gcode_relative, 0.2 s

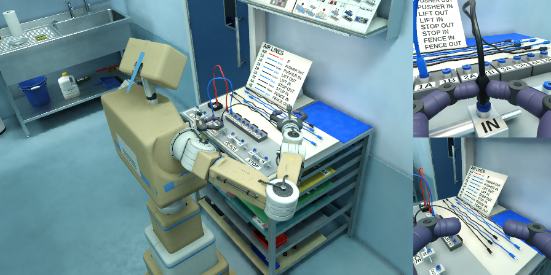R 479 -201 376, 64 76 -9, 77 -64 1, 40, tips 0 -29 130, 0 28 130. L 485 293 79, 93 -35 -5, -35 -94 0, 6, tips 0 12 130, 0 -10 131. Base. Camera -385 -1100 1157, 39 72 -58, 83 -54 -10

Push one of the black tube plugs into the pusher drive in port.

T1 G91 G1 X-0.4 Y-0.2 Z0.1 A0.0 B0.0 C0.0 S40.2
T2 G91 G1 X-0.5 Y-0.6 Z-6.9 A0.0 B0.0 C0.0 S0.0
T2 M100 (index) 0.0 0.9 -0.9
